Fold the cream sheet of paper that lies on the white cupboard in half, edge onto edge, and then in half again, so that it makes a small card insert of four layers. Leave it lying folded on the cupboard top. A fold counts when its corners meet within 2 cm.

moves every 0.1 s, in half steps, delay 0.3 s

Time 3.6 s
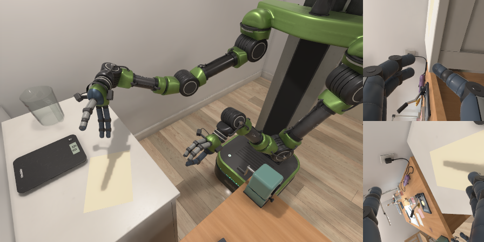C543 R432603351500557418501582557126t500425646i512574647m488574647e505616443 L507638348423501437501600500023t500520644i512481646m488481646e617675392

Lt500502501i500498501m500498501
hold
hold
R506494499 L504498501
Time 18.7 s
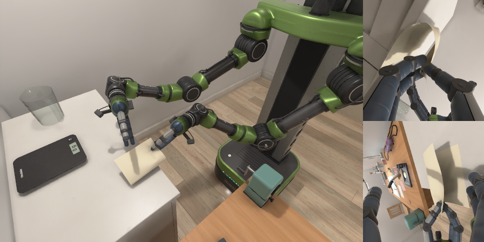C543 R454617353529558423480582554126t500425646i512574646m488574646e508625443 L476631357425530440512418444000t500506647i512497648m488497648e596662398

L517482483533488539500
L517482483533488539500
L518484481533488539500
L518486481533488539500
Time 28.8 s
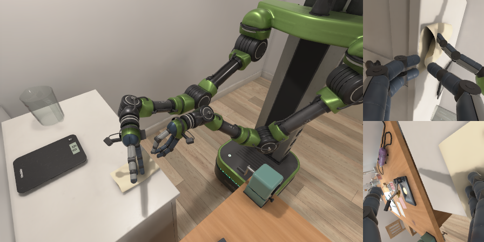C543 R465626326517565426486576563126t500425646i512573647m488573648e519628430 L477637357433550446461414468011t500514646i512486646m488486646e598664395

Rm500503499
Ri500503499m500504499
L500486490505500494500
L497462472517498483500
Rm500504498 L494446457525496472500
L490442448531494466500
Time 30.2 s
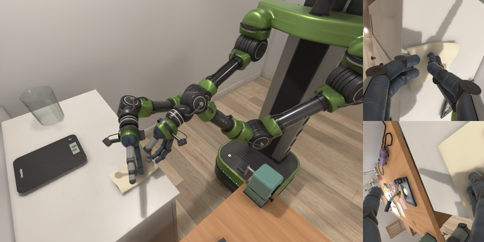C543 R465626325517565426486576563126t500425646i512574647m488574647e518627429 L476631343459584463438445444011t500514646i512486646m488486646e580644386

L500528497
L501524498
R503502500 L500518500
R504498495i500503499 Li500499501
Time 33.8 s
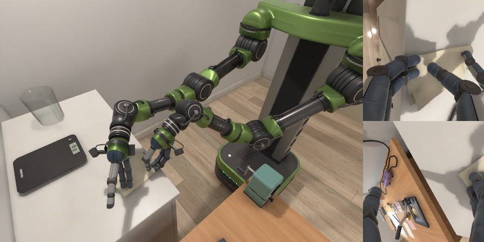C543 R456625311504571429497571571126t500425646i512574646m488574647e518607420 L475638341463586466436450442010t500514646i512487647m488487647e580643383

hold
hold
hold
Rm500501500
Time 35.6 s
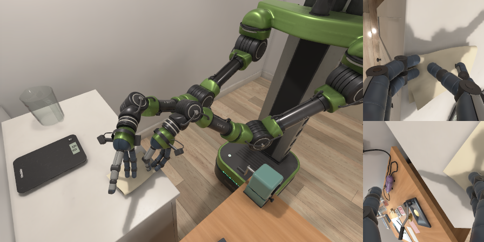C543 R458622320494571430505571571126t500425646i512574647m488574646e521624424 L475638341463587466436450442010t500514646i512486646m488487647e580643383

R502522504 L504478501
R502518501 L503472503i500499500m500501500
L503470503i500503499m500502499
R506504499500496500500 L514468509502498504500t500506500i500498499m500496499
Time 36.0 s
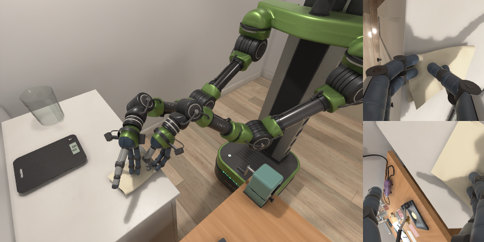C543 R458626324491571430508571570126t500425646i512574647m488574646e524633427 L475637341463587466436450441013t500514646i512484648m488485647e579643383

R510502500500490500500 L535466521502496510500i500497499m500496499
R514502501500482500500 L556468533506486521500
R519502502500474500500m500501500 L569470538510468532500m500498500
R523502503500470500500 L572478538516450541500
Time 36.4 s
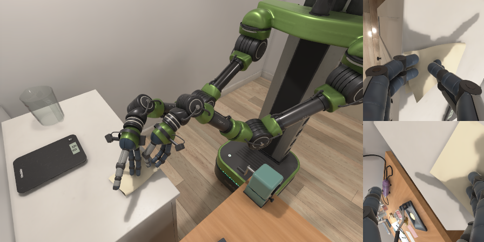C543 R458627324492571430508570571126t500425646i512573647m488573646e524634428 L476633342463586466437450441016t500517646i512484647m488484647e578641383

R526502503500466500500 L567484531518440548500
R527502504500462500500i500502500 L558492524522436552500
R527502504501460498500i500502499m500503499 L550496515523436555500
R527502504501460498500i500503499 L544500510526436557500
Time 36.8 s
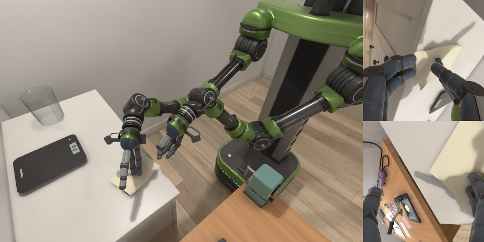C543 R461627324501571430498570571126t500425646i512573647m488573647e522631428 L486628348454581464458445428022t500520646i512481647m488481646e583648387

R526502506498462499500m500503499 L537504505527438558500
R526502506498466499500 L533506501529442560500
R523502506500470500500m500503499 L528510497532444559500
R520502504500478500500 L525512495533448561500
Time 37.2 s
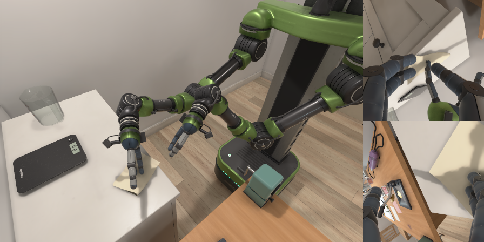C543 R466627325516572433483569570126t500425646i512573647m488573647e519624427 L494627350444571457503450414022t500520646i512481647m488481646e588654393

R517498498m500503499 L522514492535450562500
R511492496i500502499 L520514491536452563500
R509480495 L517514488538454564500
R503466500498502499500i500501500 L516516487540458566500
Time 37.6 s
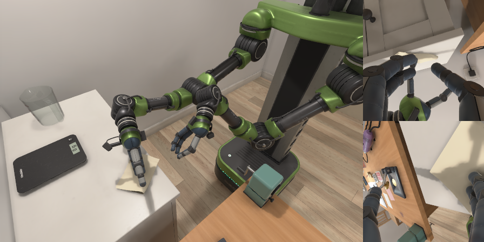C543 R469627326526572436472569567126t500425646i512574647m488574647e516616426 L498629350437561451539470413022t500520646i512481647m488481646e590657395

R497456510498512499500i500499501m500499500 L514518486538462567500
R488456524498528499500i500498501 L513520484540464568500
R480468538497546500500 L511520483541466570500
R472478547497560500500m500499500 L509522482544470569500
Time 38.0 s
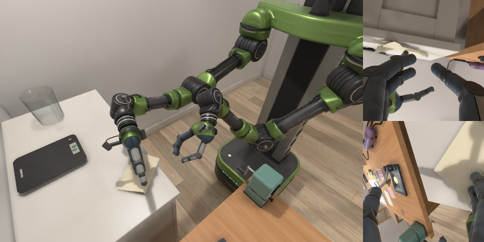C543 R469624325527572436472570566126t500425646i512576646m488576646e516614426 L500631348430546445566512426022t500520646i512481647m488481646e593659394

R469486554494568501500 L509522482544474569500
R467488556494570501500 L509522479546478571500
R467488556494570501500 L509522479544480572500
R467488553494570501500 L509524479546484573500
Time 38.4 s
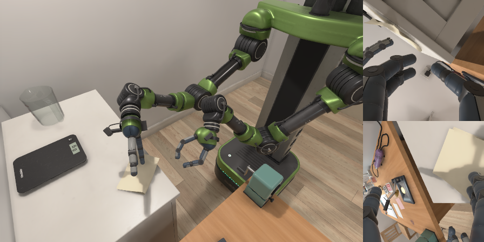C543 R465619331510571431489570571126t500425646i512574647m488574646e518627429 L501635345426531441565554447022t500520646i512481647m488481646e597662393

R466488552494572501500 L508524481546486573500
R472490544496562502500 L508526481546490573500
R482492529 L506526479546492573500
R491494514499520502500 L507524482541496564500
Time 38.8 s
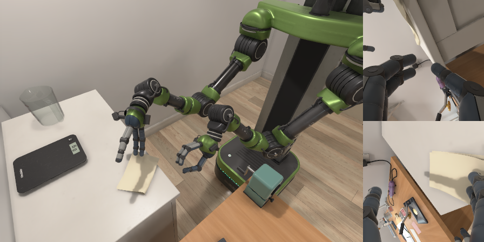C543 R459618340482569430517572567126t500425646i512574647m488574646e525642434 L502638342423516439541587471022t500520646i512481647m488481646e604667390

L506514489528498541500
hold
L503500500
hold
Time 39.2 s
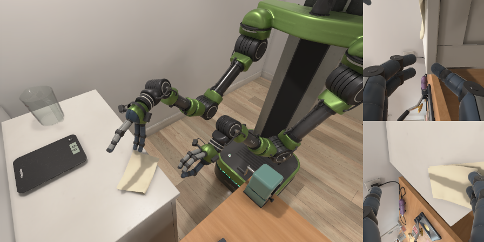C543 R455617345467568435531573560126t500425646i512574647m488574646e530647435 L503642338422502437505600496022t500520646i512481647m488481646e613673388

hold
R506516502500502500500
R507532503500504500500
R510542503500506500500
R509540502
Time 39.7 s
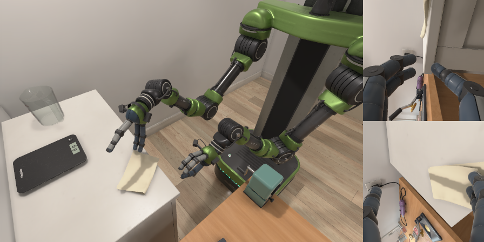C543 R455617345466568435531573560126t500425646i512574647m488574646e530647434 L503643338422501437500600500022t500520646i512481647m488481646e616674388

R507532501
R504524501500502500500
R502520501
R502516501
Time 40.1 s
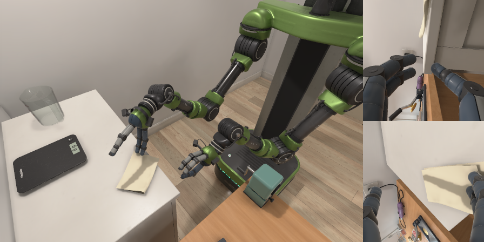C543 R456622345465568436533573559126t500425646i512574647m488574646e533651436 L503643338422501437501600500022t500520646i512481647m488481646e616674388

R502512501
hold
R504504498500494500500
R507502495499486502500
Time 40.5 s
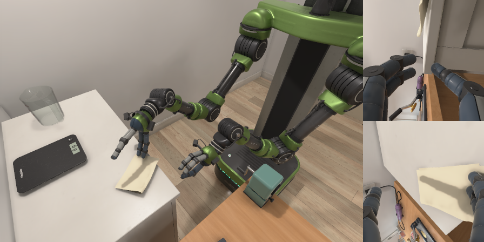C543 R456626345464568436533573559126t500425646i512574647m488574646e534653437 L503643338422501437501600500022t500520646i512481647m488481646e616674388

R509502492496480502500i500502499m500501500
R510500490496474502500
R513502490496470502500
R514502489494466501500i500502499
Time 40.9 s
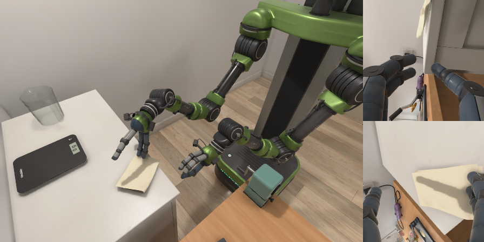C543 R457627345466568435532573560126t500425646i512573647m488573647e534653437 L503643338422501437501600500022t500520646i512481647m488481646e616674388

R514502489493464502500
R514500489492462501500i500503499
R516500490492460501500m500502499
R516500490493460499500
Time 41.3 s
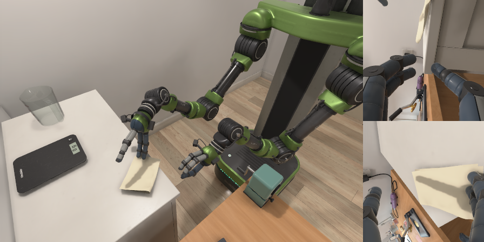C543 R459626343475567430522574563126t500425646i512573647m488573647e531651438 L503643338422501437501600500022t500520646i512481647m488481646e616674388

R516502490493458499500m500502499
R516502490493458499500
R516502493493458499500
R516502493491460498500m500502500
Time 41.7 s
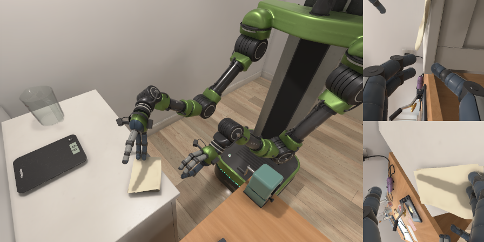C543 R461626341491564424508577564126t500425646i512574647m488574647e527648439 L503643338422501437501600500022t500520646i512481647m488481646e616674388

R515500494491460498500
R513500493491462498500i500503498
R512502494491466498500m500502499
R511502496493468499500 Lt500503500i500497500m500497500
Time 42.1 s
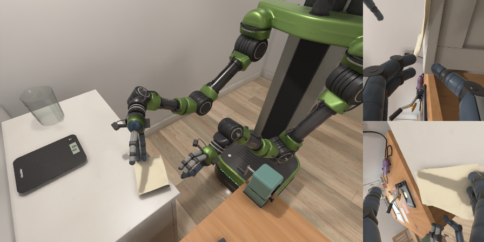C543 R464626340508562422493578562126t500425646i512574647m488574647e522642438 L503643338422501437501600500022t500520646i512481647m488481646e616674388

R511502496494472498500 L503498500499500502500
R508502496496476499500 L502496501
R507502498496484499500
Ri500502500
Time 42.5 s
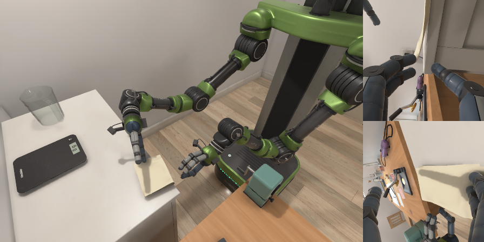C543 R466625339524559423482581557126t500425646i512574646m488573647e517635437 L503643338422501437501600500023t500521646i512480647m488481646e616674388

hold
R504502498498498499500m500503498
hold
hold
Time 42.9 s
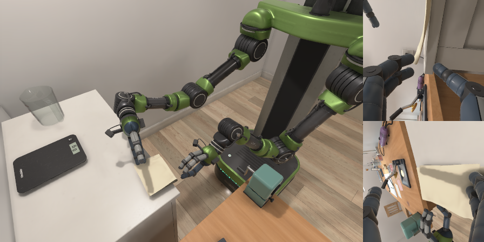C543 R467625339532558425477582553126t500425646i512574646m488574647e515629436 L503642338422500437500600500028t500523646i512478647m488478646e616674388

hold
hold
Rm500502500 L501492493488504493500t500499500i500501500
L497484487477506481500
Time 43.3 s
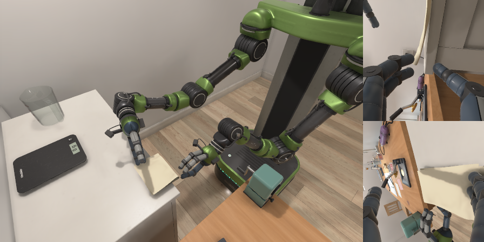C543 R467625339533558425477582553126t500425646i512574647m488574646e515628436 L503642338422500437500600500028t500523646i512478647m488478646e616674388

L492478481470506476500t500496499i500504499m500503500
L486480479470506476500t500499500i500501500m500501500
Rm500501499 L482486478480504484500
L478490477
L475494477495500496500
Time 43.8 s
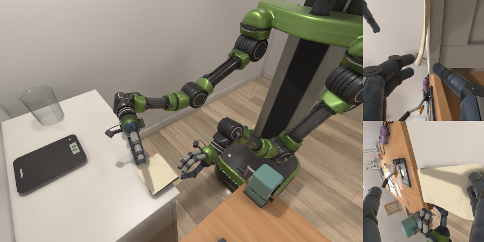C543 R467625339533558425477582553126t500425646i512574647m488575647e515628436 L502640337420500439507599490026t500522645i512479647m488479646e614673387

Ri500502499 L475496477
Rm500501500 L483498483
hold
Ri500502499
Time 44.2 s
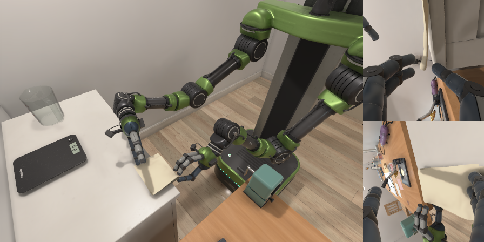C543 R467625339533558425477582553126t500425646i512574647m488574646e515628436 L499639333419500441514597481025t500521645i512480647m488480646e610671386

Lt500496500i500505500m500504500
Lt500495500m500505500
Lt500495500i500506500
Lt500495500i500506500m500505500
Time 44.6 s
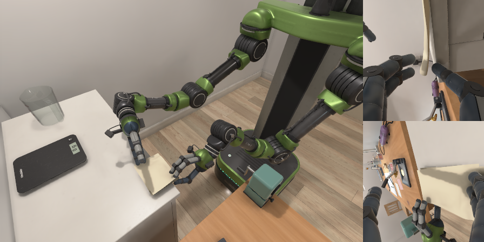C543 R467625339533558425477582553126t500425646i512574647m488574647e515628436 L496639331419500441514597480025t500521645i512480647m488480646e608669385

Lt500495500i500506500m500505500
Lt500495500i500506500m500505500
Lt500495500i500506500m500505500
Lt500495500i500506500m500505500
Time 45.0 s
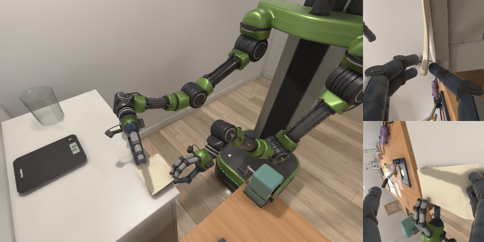C543 R467625339533558425477582553126t500425646i512574646m488574647e515628436 L496639331419500441514597481014t500516646i512485647m488484646e608669385

Lt500495500i500506500m500505500
Lt500495500i500506500m500505500
Lt500494500i500506499m500505500
Lt500494500i500506499m500506500
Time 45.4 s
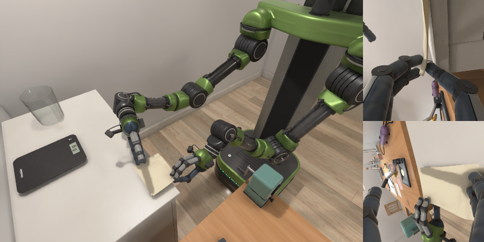C543 R467625339533558425477582553126t500425646i512574646m488574647e515628436 L496639331419500441514597481002t500510646i512492647m488490647e608669385

Lt500495499m500507499
Lt500495498m500504498
Lt500491496i500509496m500507497
hold
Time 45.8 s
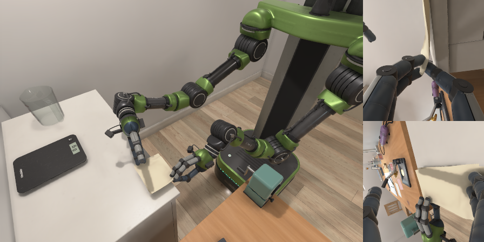C543 R467625339533558425477582553126t500425646i512574646m488574647e515628436 L496639331419500441514597481000t500507647i512495648m488493648e608669385

hold
hold
L499488502483504486500
L497478503466508475500
Rm500502499 L493470505452508464500
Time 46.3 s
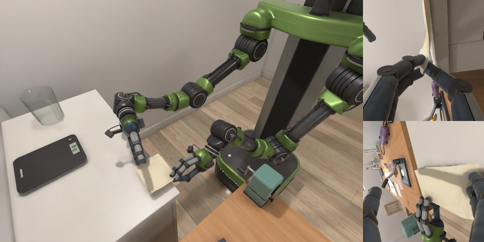C543 R467625339533558425477582553126t500425646i512574646m488574647e515628436 L496639331419500441514597481000t500507647i512495648m488495648e608669385

Ri500502500 L492470507447504460500
R501502498 L489470507446502459500
L487470510447500457500
R498504496i500502499 L484474510447500457500
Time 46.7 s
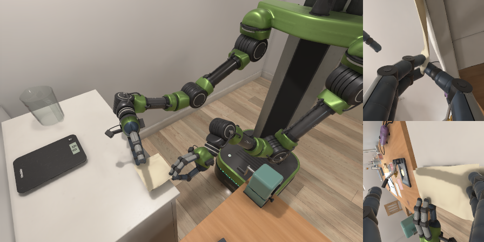C543 R467625339533558425477582553126t500425646i512574646m488574647e515628436 L495636332417500444526589463000t500507647i512495648m488495648e607669385

R498504496 L483474512447500457500
R497504495 L479478514447502457500
R495502493 L479478514447502457500
R496502492i500504498m500503499 L476482517448504456500
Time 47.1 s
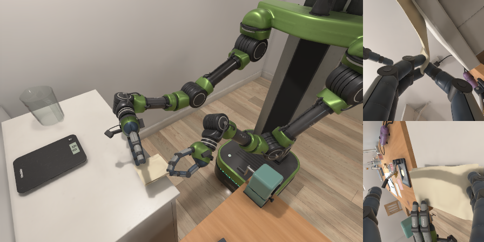C543 R466625338533558425477582553126t500425646i512573647m488574647e514628436 L493631333417503444544566439000t500507647i512495648m488495647e603666387

R495502491 L476486517448504456500
R495502491 L476488517448506456500
R493502492 L475490518450506454500
R493502492 L476494517450506454500
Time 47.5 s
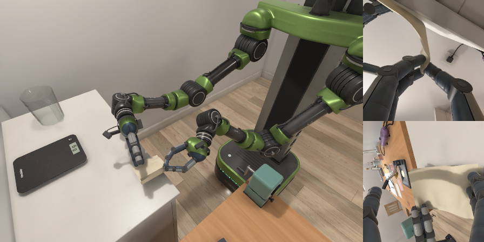C543 R465625337533558425477582553126t500425646i512573647m488574647e514626435 L489628335418507444555532423000t500506647i512495648m488495647e599664389

R493502492i500504498 L475496518450508454500
R495502493 L475500518451510452500
R496502492m500503499 L475502518451510452500
R496502492 L475506518451512452500
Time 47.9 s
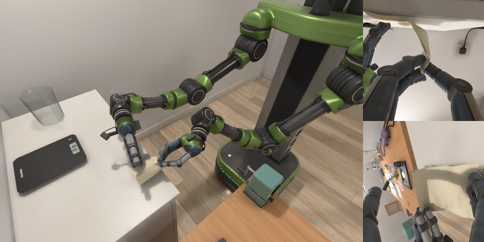C543 R464625336533558425477582553126t500425646i512574647m488574647e513622434 L485627338418512444556494417000t500506647i512495648m488495647e597662391

R498504493 L475508521452512451500
R498504496i500503499 L475510524454514452500
R500504497 L476512527455516451500
L477516528455518451500
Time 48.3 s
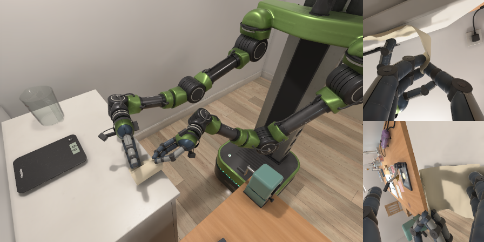C543 R462625335533557425477582553126t500425646i512574646m488574647e512619433 L480628342419518445544457421000t500506647i512495648m488495647e596662392

L479518529456520449500
Ri500503499 L480520530456520449500
L482520529458522448500
L481522526460524447500
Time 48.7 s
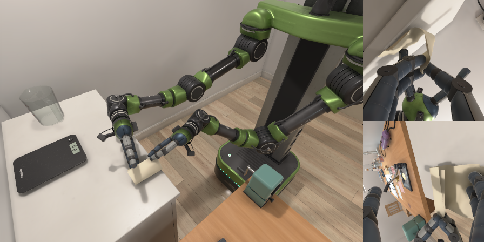C543 R462625335533558425477582553126t500425646i512574646m488574647e511617433 L476630346420527446521429433000t500506647i512495648m488495647e596662393

L485522521462526446500
Ri500503499 L489524514463528444500
L492524509466530447500
L496520505477522461500
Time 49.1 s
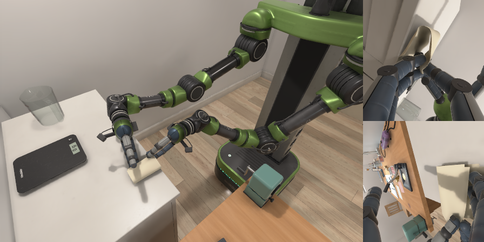C543 R462625335533558425477582553126t500425646i512574647m488574647e511617433 L473634351424538448490413452000t500506647i512495648m488495647e597662393

L500514503486514479500
L502510501
L503510500
hold
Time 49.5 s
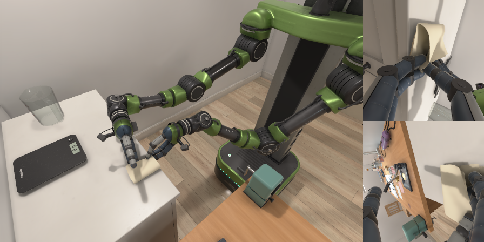C543 R462625335533558425477582553126t500425646i512574647m488574647e511617433 L471638353428549451461413470000t500506647i512496648m488495647e597662392

L501506498
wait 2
R504500495
R506498492
R506494492
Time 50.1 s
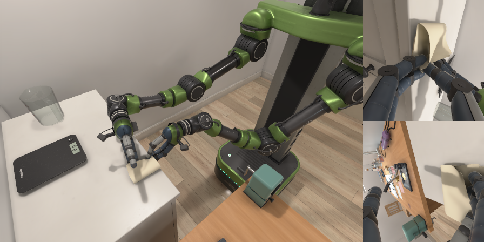C543 R462625335533558425477582553126t500425646i512574647m488574647e511617433 L472639353428549451459413473000t500506647i512496648m488496647e597663392

R504490495
R499488504
R494486511i500499501m500499500
R486486520i500498501
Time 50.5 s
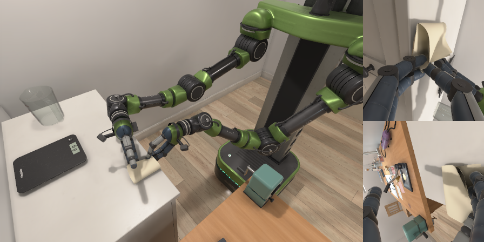C543 R462625334533558425477582553126t500425646i512576646m488576646e511616433 L472639353428549451459413473000t500506647i512496648m488496647e597663392

R483484525m500498501
R481478526i500498500m500498501
R484470526i500499500
R492456516
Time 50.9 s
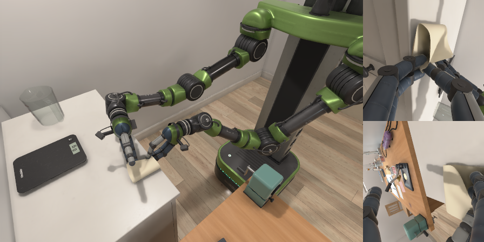C543 R460623336533557425477582552126t500425646i512576646m488576646e510615433 L472639353428549451459413473000t500506647i512496648m488496647e597663392

R501446506
R513446487502504501500
R524456473504510501500
R534480458507516503500
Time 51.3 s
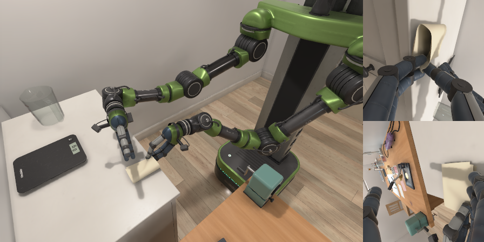C543 R458618339533557425477582552126t500425646i512574647m488575646e508613435 L472639353428549451459413473000t500506647i512496648m488496647e597663392

R540500450510522503500
R544516446510526503500
R543520447510526503500
R532514461507518503500
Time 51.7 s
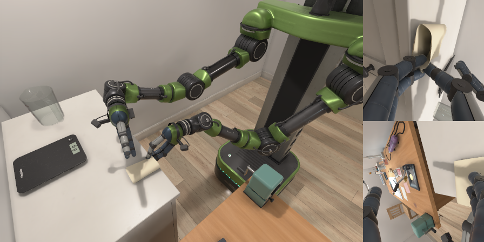C543 R461612335528560425479580556126t500425646i512574647m488574647e510614433 L472639353428549451459413473000t500506647i512496648m488496647e597663392

R518506478503510503500
hold
hold
hold
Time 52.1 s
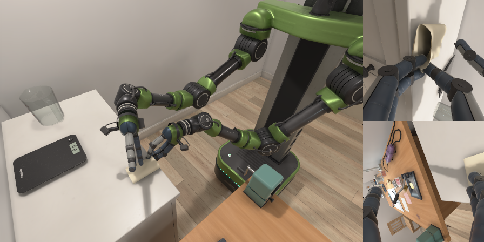C543 R466615327518564425485577563126t500425646i512574647m488574647e517624429 L472639353428549451459413473000t500506647i512496648m488496647e597663392

R503516500
R503532500
R502542501
R502542501
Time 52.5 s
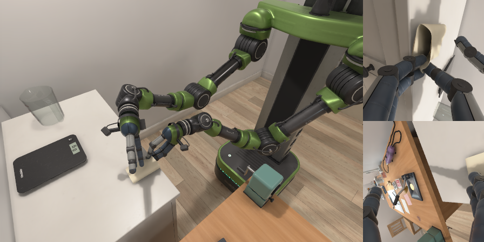C543 R466615327517564425486577563126t500425646i512574647m488574647e518625429 L472639353428549451459413473000t500506647i512496648m488496647e597663392

R502536501
R503530500
R503526500
R503522500 L501504498i500507497m500505498
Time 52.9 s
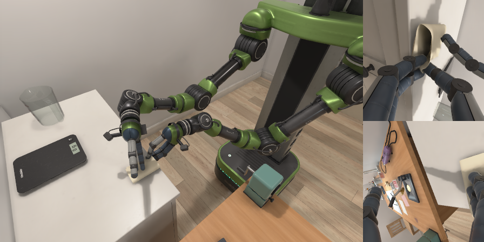C543 R467621327517564425486577562126t500425646i512574647m488574647e519628430 L472639353428549451459413473000t500506647i512496648m488496647e597663392

R501516498 L501498498t500495497i500504497m500502498
L501494498t500498498i500501498m500500499
L501490498t500507499i500491499m500492500
L503490500t500508499i500491499m500491500
